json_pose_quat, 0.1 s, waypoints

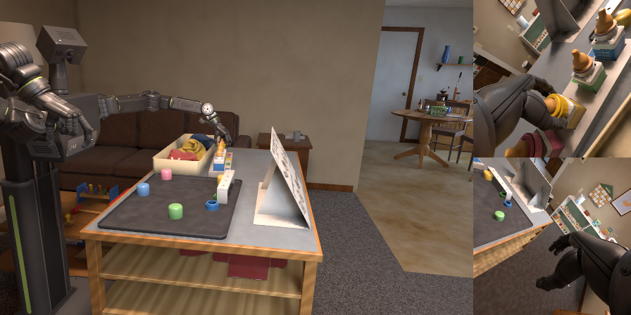R 383 -472 333, 0 0 -100, 96 29 0, 56, tips 13 5 105, 20 74 105, 5 74 105, -9 34 55, -18 33 50. L 588 509 106, -2 1 -100, -96 28 2, 47, tips 14 -9 104, 21 -67 105, 5 -68 105, -8 -35 47, -19 -35 42. Base. Camera 839 -1154 521, -10 96 -27, 99 11 4
{"right": {"position": [0.383, -0.472, 0.333], "rotation": [0.000, 0.594, 0.804, -0.002], "gripper": 0.056, "thumb": [0.013, 0.005, 0.105], "index": [0.020, 0.074, 0.105], "middle": [0.005, 0.074, 0.105], "ring": [-0.009, 0.034, 0.055], "little": [-0.018, 0.033, 0.050]}, "left": {"position": [0.588, 0.509, 0.106], "rotation": [0.004, 0.601, -0.799, -0.009], "gripper": 0.047, "thumb": [0.014, -0.009, 0.104], "index": [0.021, -0.067, 0.105], "middle": [0.005, -0.068, 0.105], "ring": [-0.008, -0.035, 0.047], "little": [-0.019, -0.035, 0.042]}, "base": [0.000, 0.000, 0.000]}

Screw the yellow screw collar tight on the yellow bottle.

{"right": {"position": [0.384, -0.473, 0.333], "rotation": [-0.001, 0.593, 0.805, -0.001], "thumb": [0.012, 0.004, 0.105], "index": [0.020, 0.073, 0.105], "little": [-0.017, 0.033, 0.049]}, "left": {"position": [0.588, 0.507, 0.107], "rotation": [0.001, 0.896, -0.444, -0.001], "gripper": 0.059, "thumb": [0.013, -0.003, 0.104], "index": [0.020, -0.075, 0.105], "middle": [0.005, -0.075, 0.105], "ring": [-0.008, -0.034, 0.054], "little": [-0.018, -0.033, 0.047]}, "base": [0.000, 0.001, 0.000]}
